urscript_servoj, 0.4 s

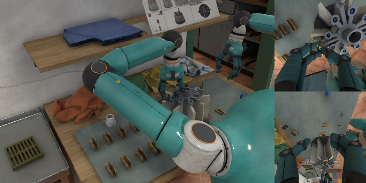R joints 102 94 -52 117 118 -89 -128, 428 -252 193, 0 26 -97, -100 0 0, 53, tips 0 -36 145, 12 35 146, -12 35 146. L joints 131 57 -74 114 -67 93 -32, 406 64 195, 0 1 -100, -48 -88 -1, 0, tips 0 9 144, 12 -11 147, -12 1 144. Torso joints 381. Base. Camera -257 574 753, 74 -41 -53, -51 -86 -6
servoj([1.7777, 1.6468, -0.9156, 2.0351, 2.0670, -1.5605, -2.2381]) # right
rq_move(147) # right
set_thumb([0.000, -0.036, 0.145]) # right
set_index([0.012, 0.035, 0.146]) # right
set_middle([-0.012, 0.035, 0.146]) # right
servoj([2.2922, 1.0028, -1.3000, 1.9898, -1.1656, 1.6170, -0.5549]) # left
rq_move(255) # left
set_thumb([0.000, 0.009, 0.144]) # left
set_index([0.012, -0.011, 0.147]) # left
set_middle([-0.012, 0.001, 0.144]) # left
set_torso([0.381])
set_base([0.000, 0.000, 0.0000])

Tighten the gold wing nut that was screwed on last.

servoj([1.7776, 1.6458, -0.9160, 2.0337, 2.0664, -1.5609, -2.2384]) # right
set_index([0.012, 0.036, 0.146]) # right
servoj([2.2757, 0.9974, -1.2803, 1.9841, -1.1744, 1.6322, -0.6832]) # left
set_thumb([0.000, -0.008, 0.135]) # left
set_index([0.012, 0.005, 0.139]) # left
set_middle([-0.012, 0.008, 0.139]) # left
